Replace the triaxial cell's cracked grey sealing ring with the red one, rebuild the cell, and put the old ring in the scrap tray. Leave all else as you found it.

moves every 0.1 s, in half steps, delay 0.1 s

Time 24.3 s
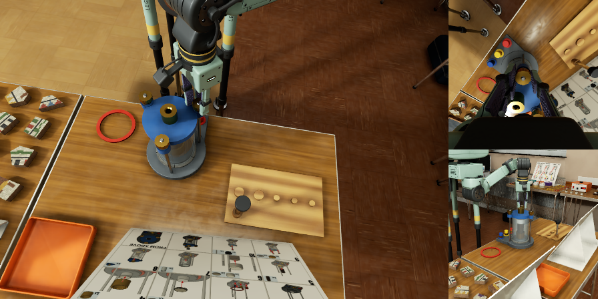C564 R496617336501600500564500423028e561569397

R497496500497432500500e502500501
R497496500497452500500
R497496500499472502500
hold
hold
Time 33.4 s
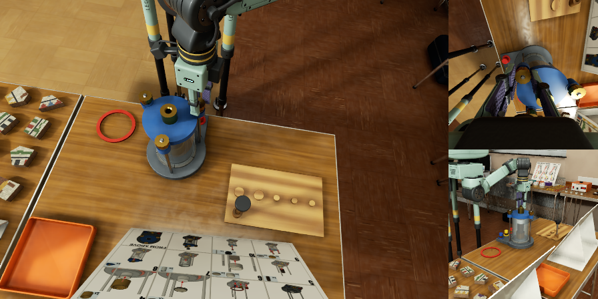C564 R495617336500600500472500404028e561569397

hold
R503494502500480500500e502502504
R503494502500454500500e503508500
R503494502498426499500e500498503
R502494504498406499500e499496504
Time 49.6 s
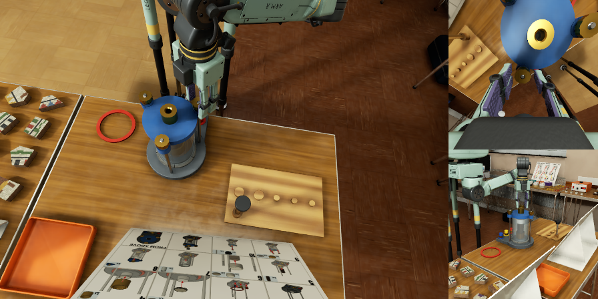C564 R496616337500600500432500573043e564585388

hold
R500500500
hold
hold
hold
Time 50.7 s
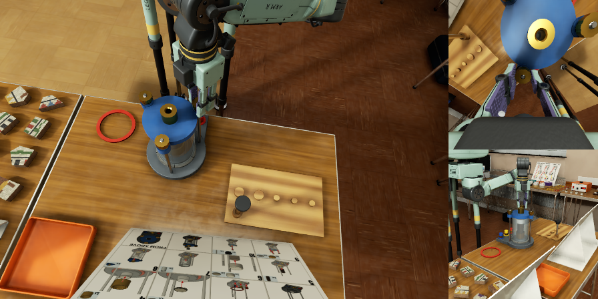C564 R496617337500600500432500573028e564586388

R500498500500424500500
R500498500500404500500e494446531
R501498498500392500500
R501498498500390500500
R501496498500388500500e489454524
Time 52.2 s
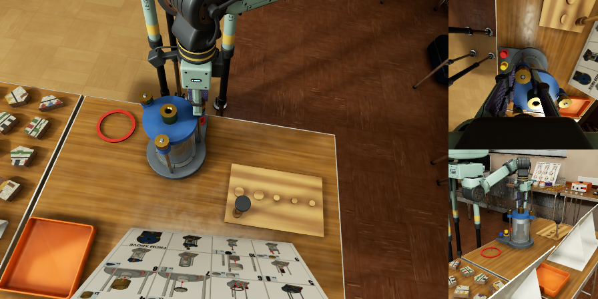C564 R495616336500600500499500400028e562569397

hold
hold
R503496502500478500500
R505496504500454500500e497486510
R505496504501424498500e498494506
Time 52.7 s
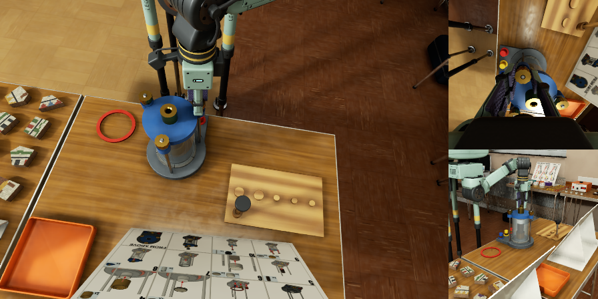C564 R495616336499600500512500401028e561568397

R503494502501404498500e500506497
R503494502501392498500e502508494
R502494504501392498500e499494502
R502494504500390500500e499494502
R501494506500392500500e500502500
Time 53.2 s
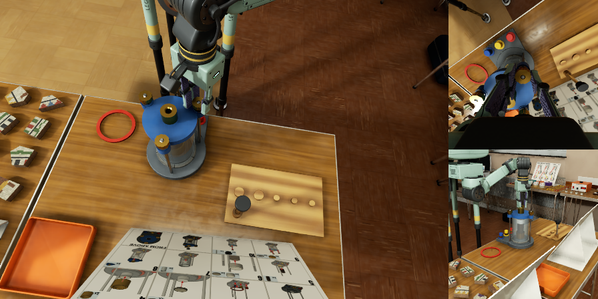C564 R495616336500600500584500446028e561568397

R501494506501392498500e501502498
R501494506501392498500e498500499
R499494504500390500500e500496500
R499494504500390500500e499496502
R499494504502390501500e500498500
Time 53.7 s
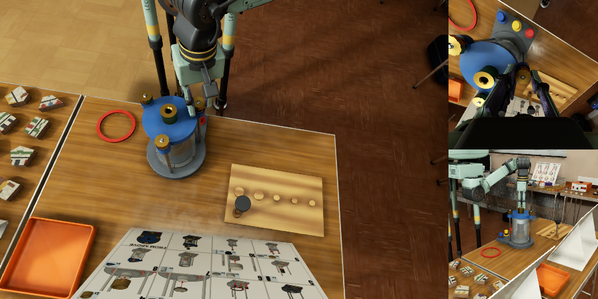C564 R496616336500600499591500541028e561568397

R499494504502390501500e501506496
R499494504502390501500e499498502
R498494503500390500500e498496503
R498494503500390500500e501502498
R498494503500394500500e502502497
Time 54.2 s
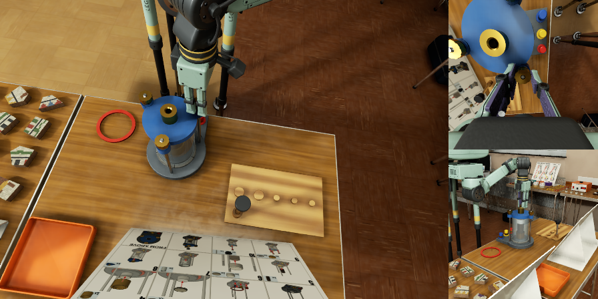C564 R496616336501600500515500599028e561568398

R498494503499414502500e499492504
R499496502499438502500e499494504
R499496502499464502500
hold
hold
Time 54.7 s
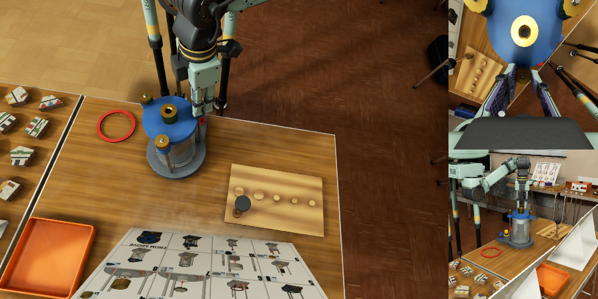C564 R496616337500600499457501590028e561567398

hold
R499498502500502500514
R500500503500504500500
R500500503500522500500e506520492
R500502500500546500500
R500502497500576500500
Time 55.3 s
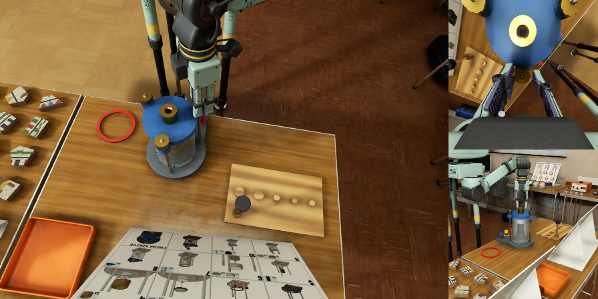C564 R496616337501600499462501593041e561569398

R501500498500598500500
R500500500500610500500e505530481
R500500500501608498500e499504494
R500500500501610498500e498494499
R500500500500610500500e499498502
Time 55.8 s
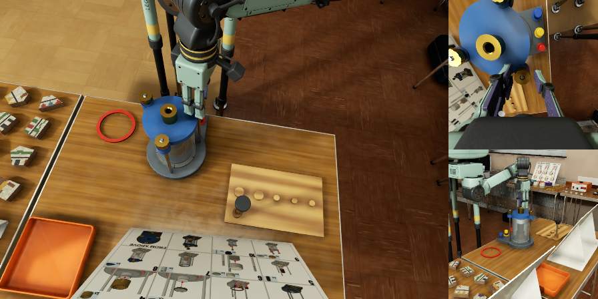C564 R496616337500600500544500590042e563577393

R498500499500608500500e499498502
R500498500500610500500e500498500
R500498500500612500500e500496500
R500500500500610500500e499498502
R500502500500610500500e501508496
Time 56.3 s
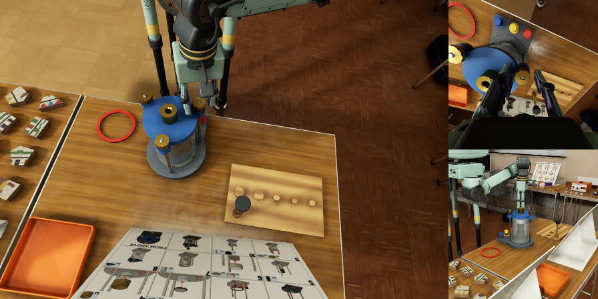C564 R496616337500600500599500512042e563576393

R500498500500610500500e500502497
R500498500500612500500e499494504
R500500500500608500500e500502500
R500500500500610500500e500500500
R500502500500610500500e499494504
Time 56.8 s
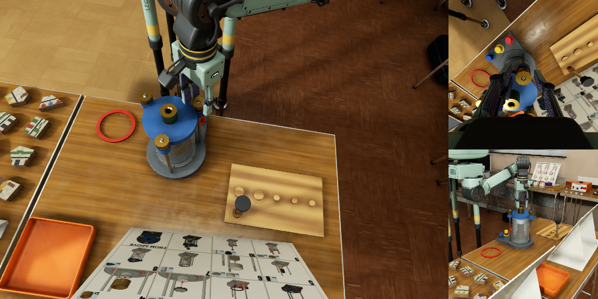C564 R496616337500600500571500430042e563577393

R500502500500610500500e500500500
R500500500500610500500e500500500
R500498500500608500500e501506496
R500500500500610500500e500504497
R500500500500612500500e499494502
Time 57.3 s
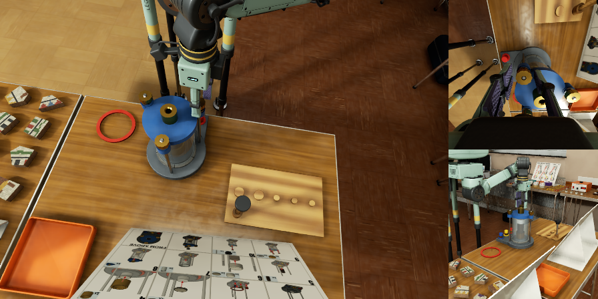C564 R496616337500600500471500404042e563577393

R500500500500610500500e500498500
R500498500500610500500e500500500
R500500500500610500500e498494503
R500500500498610499500e500498500
R500500500500612500500e500504497
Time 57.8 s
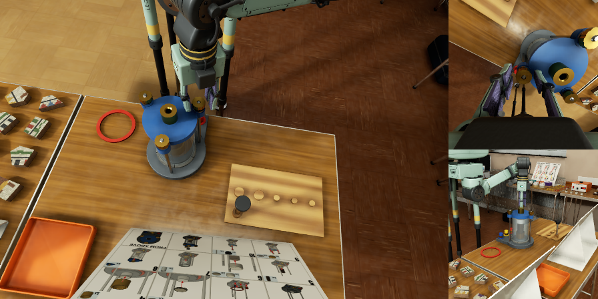C564 R496616337500600500404500473042e563576393

R498500499500612500500
R500500500501606498500e503540474
R500500500500588500500
R500502500500564500500
R500500500500534500500
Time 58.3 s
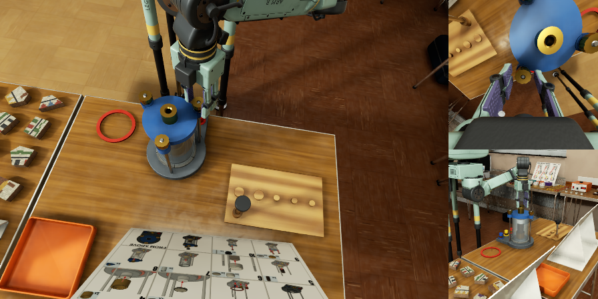C564 R496616337500600500421500562042e564583389

R500500500
hold
R500500500501500498478
hold
hold
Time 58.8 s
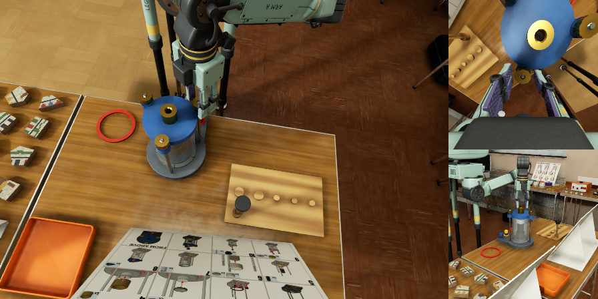C564 R496616337500600500432500573042e564586387

hold
hold
hold
hold
hold
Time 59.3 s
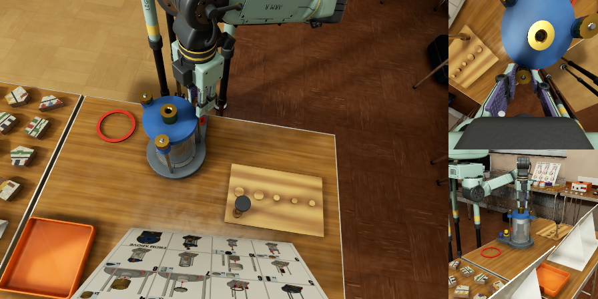C564 R496616336500600500432500573028e564586387

hold
hold
R502500501500478500500
R502500501500452500500e501472521
R502500501500424500500
R500500500500402500500
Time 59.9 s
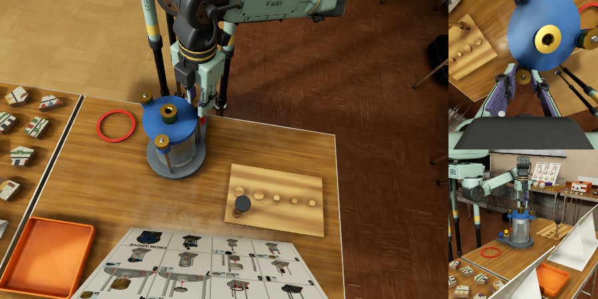C564 R496616336500600500421500561028e564583389

R500498500500390500500e491440537
R500498500498390499500
R500498500498388499500
R502498501500390500500e494470518
R502498501500388500500e500496503
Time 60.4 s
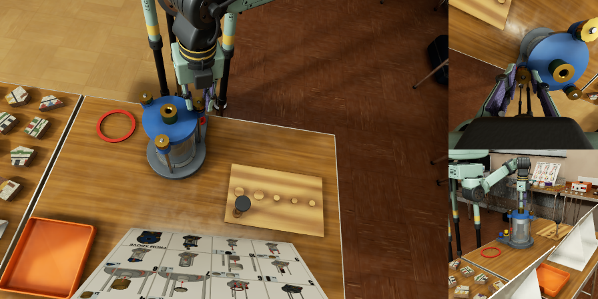C564 R496616337500600500407500463028e561569397

R502498501500388500500e504510495
R502498501500390500500e499498502
R500498500500388500500e499498502
R502498501500390500500e501502498
R502500501500390500500e501504498
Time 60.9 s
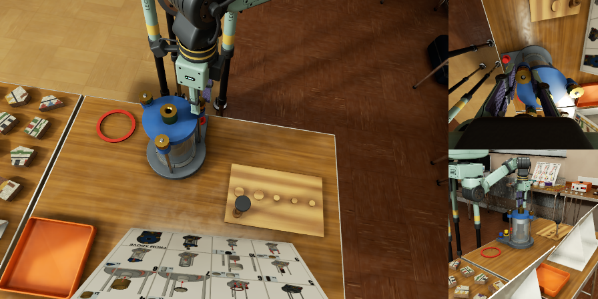C564 R495616336500600500481500402028e561568398

R502500501500390500500e500500500
R502498501500390500500e500500500
R502498501500390500500e499498502
R500498503500388500500e500500500
R500500503501390498500e501506496
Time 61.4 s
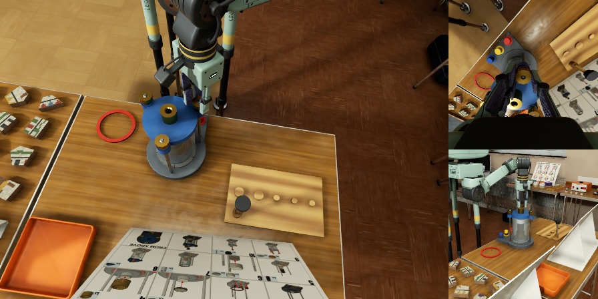C564 R496616336500600499572500430028e561568398

R500500503501390498500e499498502
R500500503500390500500e498494503
R500498503500388500500e503502500
R500498503500390500500e504508495
R500498503502390501500e499498502
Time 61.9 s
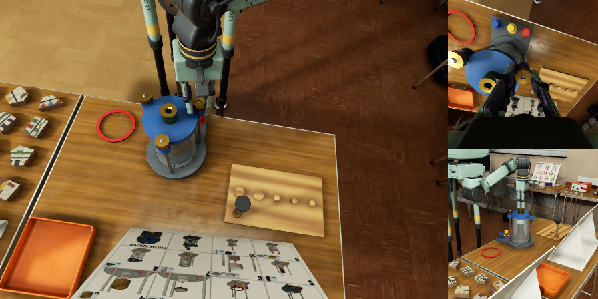C564 R496616336500600499597500523028e561568397

R500498503502392501500e499496502
R500498503500390500500e501502498
R500500503500390500500e501504498
R499500502500388500500e500502500
R500500503500390500500e500498500
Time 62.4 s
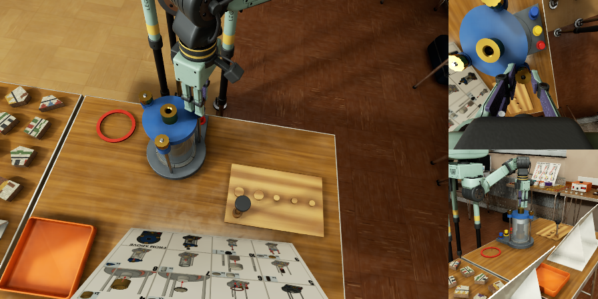C564 R496615336500600499534501594028e561568397

R500498503500396500500e499496502
R499498502500412500500e499494502
R500500500502436501500e500502497
R500500500502466501500
R500500500500486500500e501506498
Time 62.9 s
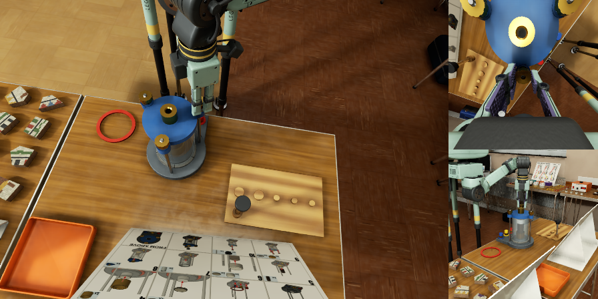C564 R496615337500600500460500592028e561568397

hold
hold
hold
hold
R500502500500500500515
R500504500500504500514
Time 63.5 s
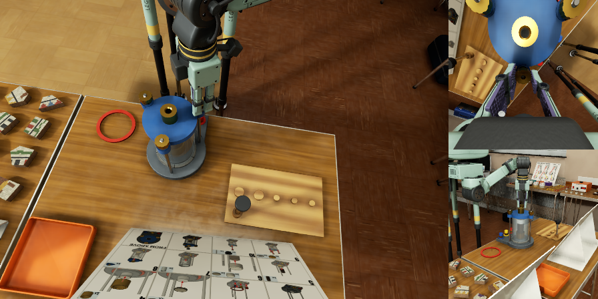C564 R496615337500600500457500590028e561569397

R500502500500522500500
R500500500500546500500
R500500500500576500500
R500500500500598500500e509536479
R500502500500608500500e505526484
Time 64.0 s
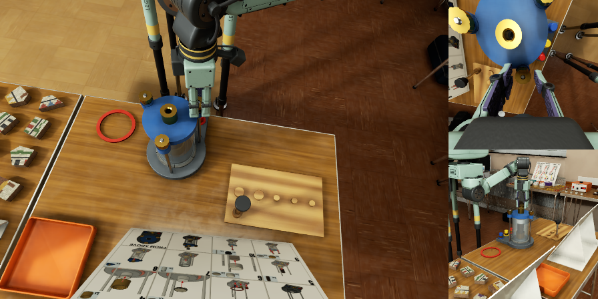C564 R496616337500600500497500600042e563573395

R500500500501610498500e501506496
R500500500501610498500e501506496
R500500500500610500500e501502498
R500500500500610500500e499494504
R500500500500608500500e499498502
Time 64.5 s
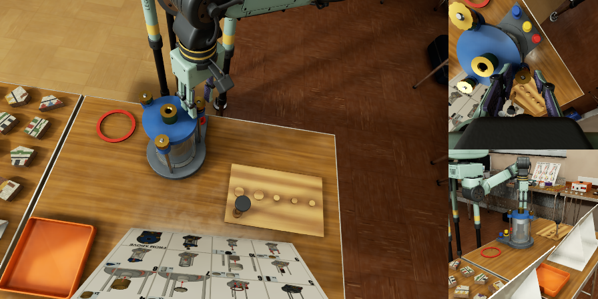C564 R496616336500600500582500557042e563577392

R500498500500608500500e500502500
R500498500500610500500e500494503
R500500500500610500500e500498500
R500500500500610500500e500502497
R498500499500610500500e501502498
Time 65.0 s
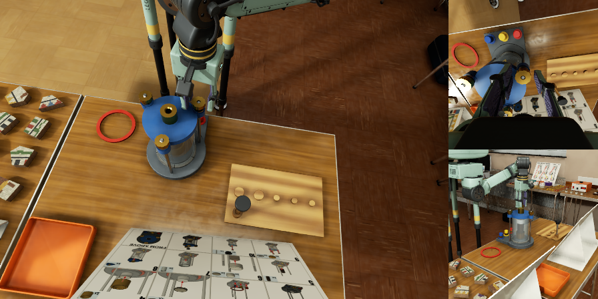C564 R496616337500600500593500463042e563576393

R500500500500612500500e500500500
R500500500500612500500e499498502
R500500500500610500500e500498503
R500500500500610500500e500500500
R502500501500610500500e502500501
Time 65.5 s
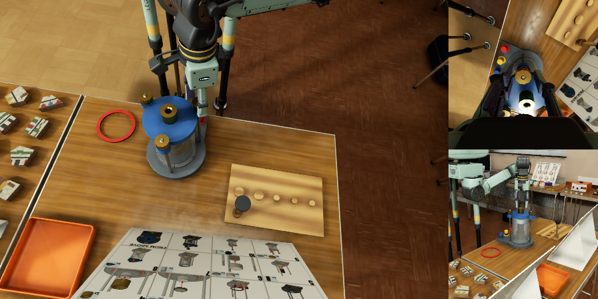C564 R496616336500600500520500402042e563576393

R502500501500612500500e500498503
R500500500500612500500e499498502
R500502500500610500500e497498500
R500500500500610500500e500498500
R500500500500610500500e501506496
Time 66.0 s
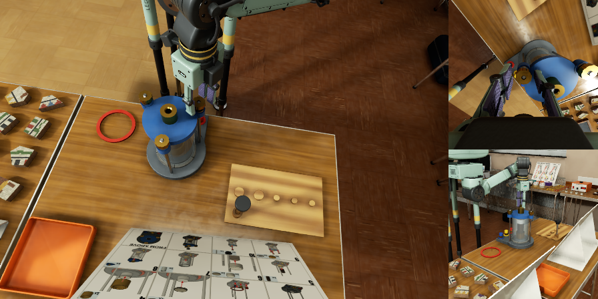C564 R496616337500600500428500430042e563576393

R499500502500610500500e500502497
R500500500500610500500e499496502
R500500500498610499500e500502497
R500502500498612499500e502528484
R500502500500606500500e502518488
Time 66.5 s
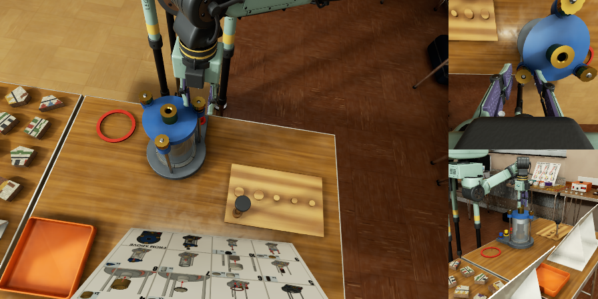C564 R496616337500600499402500522042e563577393

R501500498501588498500e501510493
R500498500501564498500
R499500502500534500500
R500500500500514500500
hold
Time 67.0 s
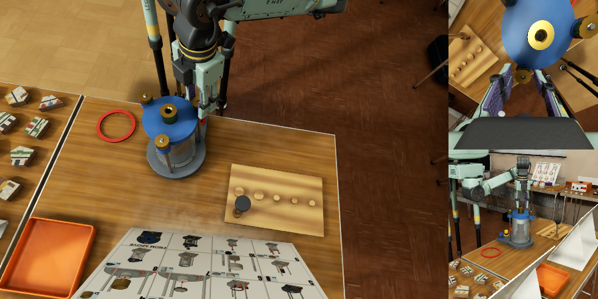C564 R496616337500600500432500573042e564582390

R500500500500500500478
hold
hold
hold
hold
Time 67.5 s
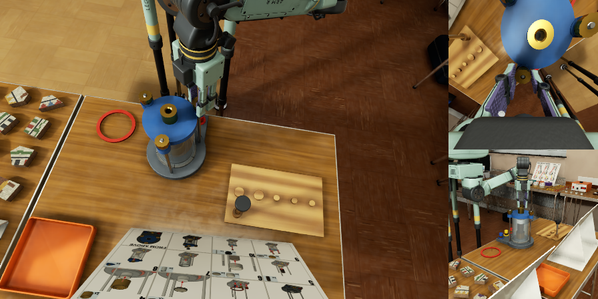C564 R496616337500600500432500573029e564582390

hold
hold
hold
R500500500500500500490
hold
hold
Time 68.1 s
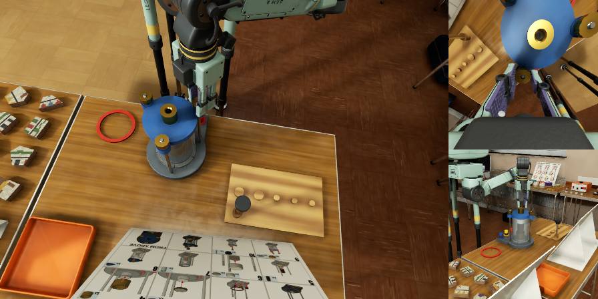C564 R496616337500600500432500573028e564582390

hold
hold
R500500500500478500500
R500498500500452500500e496468518
R500498500500424500500
R500498500500402500500
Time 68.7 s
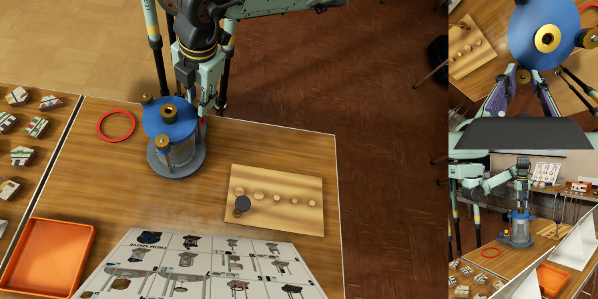C564 R496616337500600500417500556028e564579391

R500500500500392500500e487440536
R500500500500390500500e489454527
R500498500500390500500e494480513
R502498501500388500500e500498503
R502498501500388500500e502508497
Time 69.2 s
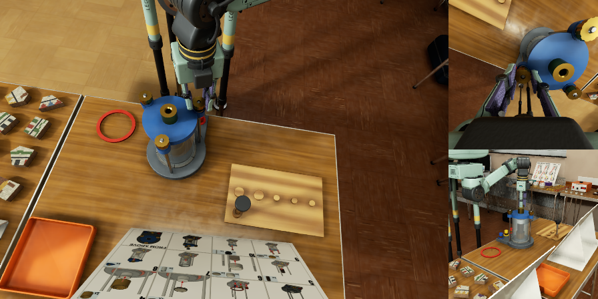C564 R495616337500600500407500462028e561568397

R502498501498392499500e500498503
R503500500500390500500e498496503
R503500500500388500500e501502498
R502500501500388500500e504510495
R502498501500390500500e499496502
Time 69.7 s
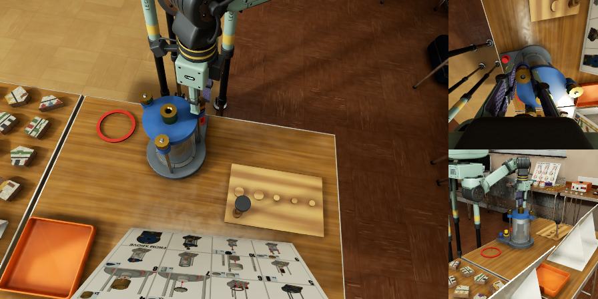C564 R495616336500600499481499402028e561568397

R503498502500392500500e499496502
R503498502500390500500e501502498
R503500502501390498500e500504497
R500500503502390501500e498502499
R500498503502392501500e500500500
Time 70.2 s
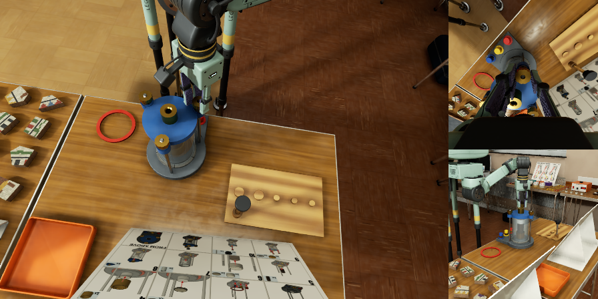C564 R496616336500600499572499430028e561568397

R500498503500390500500e500498500
R500498503500388500500e500500500
R500500503500388500500e502506497
R500500503502390501500e499498502
R499500502500390500500e499494502
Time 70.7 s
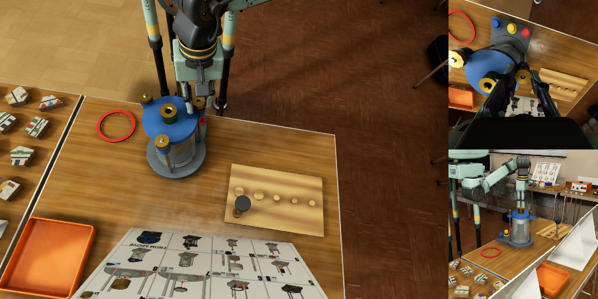C564 R496615336500600499598500522028e561568397

R499498502500390500500e500502497
R500498503500390500500e502510494
R499498502502390501500e499498502
R499498502500388500500e499496502
R500498500500390500500e501502498
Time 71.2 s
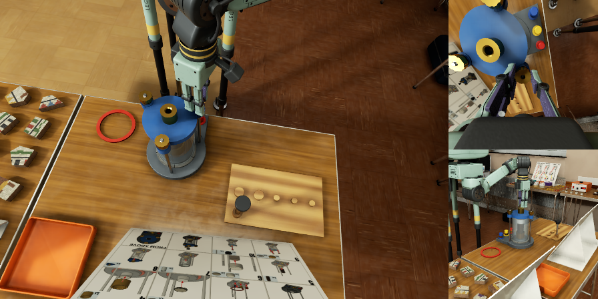C564 R496615336500600500534500594028e561568397

R500500500500394500500e500502500
R500500500500412500500e502506497
R500498500500436500500
R500498500500466500500
R500500500500488500500
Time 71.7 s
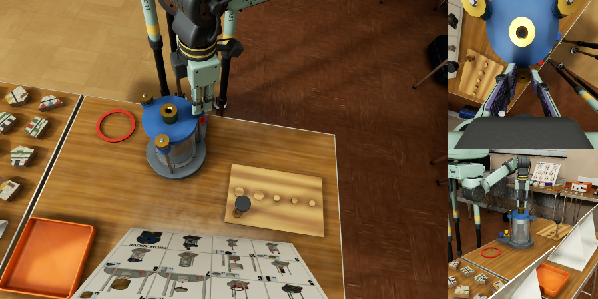C564 R496615337500600500459500591028e561568397

hold
hold
hold
R500494500
R500492500e502506494
R500492500
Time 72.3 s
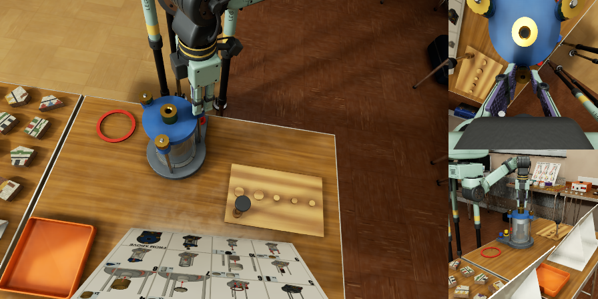C564 R496614337500600500458500591028e561567398

hold
hold
hold
R500490500
R499480502
R499470502e496494499
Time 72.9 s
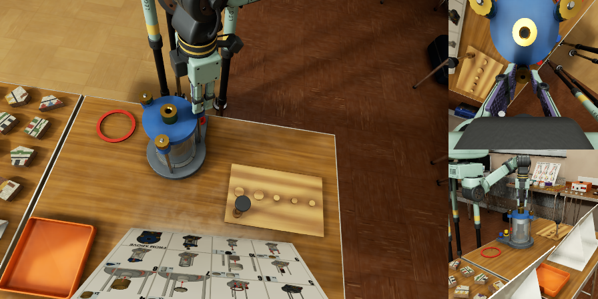C564 R496612337500600500458500591028e561568397

R499466502e499504492
R500468500
R500474500
R500486500
hold
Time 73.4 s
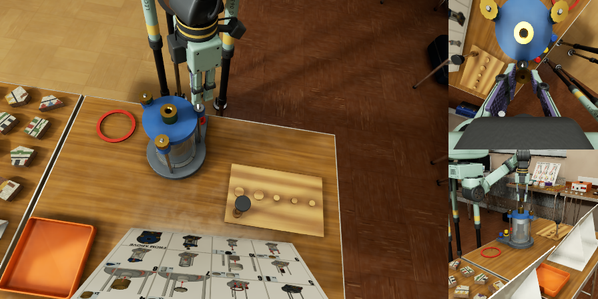C564 R496605337500600500458500591028e560567396

hold
hold
hold
R509500495500514500500
R520500488500530500500e507514501
R530502485500538500500e507508508
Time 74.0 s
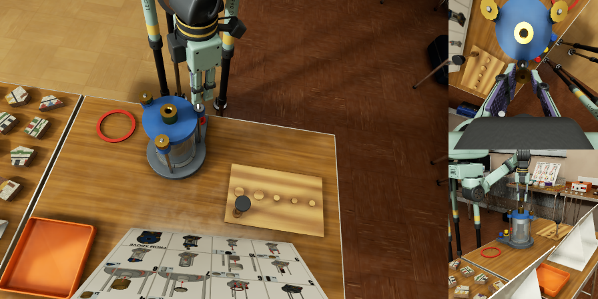C564 R496605337500600500458500591028e560567396

R535504485500540500500
R538504481500540500500
R536504480500540500500
R536504480498538499500e507516501
R536504480498538499500e503496512
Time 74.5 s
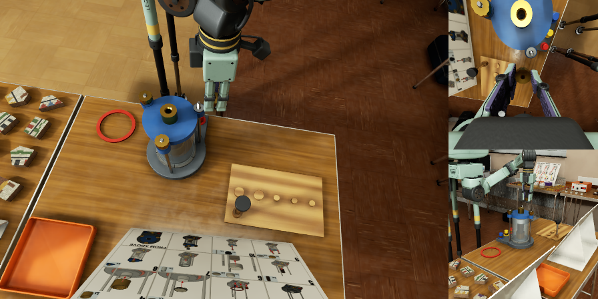C564 R505606332500600500495500600028e563573396

R538504481498538499500
R538506481500538500500e501498511
R539506480500538500500e500494513
R538504481498538499500
R536504483498538499500e503508502
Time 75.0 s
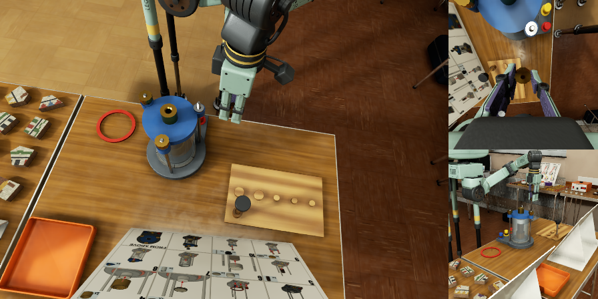C564 R515607327500600500530500595028e563573398

R536508483500538500500e499494507
R534512483500538500500
R531516484498538499500
R528520484498538499500e504514498
R525522484501538498500e499494504
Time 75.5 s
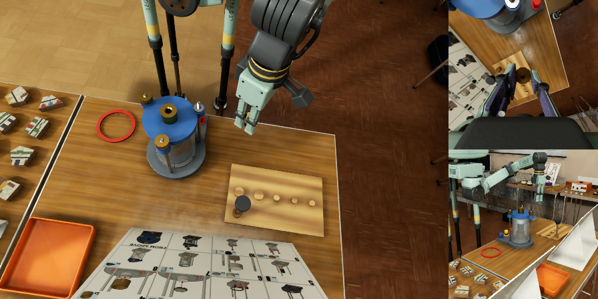C564 R524610322500600500561500579028e564575399

R525522484500538497500
R525524484498538499500
R525528484499538502500
R525530484500540500500e503510500
R524530486500540500500e498492506
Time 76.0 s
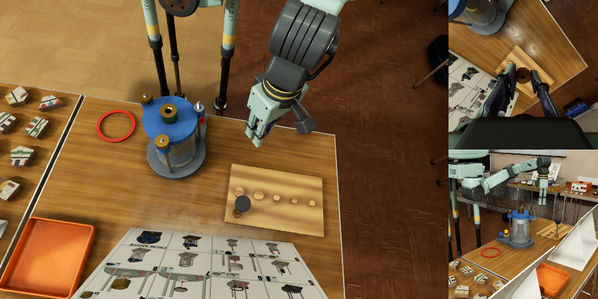C564 R530616318500600500582500557028e565578398

R524530486498538499500
R526530487498538499500
R526532487500538500500
R524530486500538500500
R523532487500538500500
